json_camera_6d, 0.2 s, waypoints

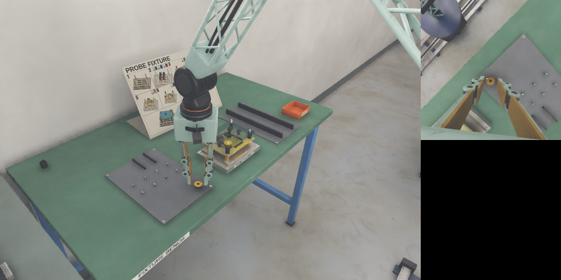R -41 118 977, -1 82 57, -100 -5 6, 39. Base. Camera 710, 1 -82 -57
{"arm": {"position": [-0.041, 0.118, 0.977], "rotation": [-0.081, 0.572, -0.816, -0.997, -0.053, 0.062], "gripper": 0.039}, "base": [0.000, 0.000, 0.000]}

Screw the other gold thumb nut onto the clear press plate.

{"arm": {"position": [-0.040, 0.129, 0.984], "rotation": [-0.081, 0.572, -0.816, -0.997, -0.057, 0.059], "gripper": 0.040}, "base": [0.000, 0.000, 0.000]}
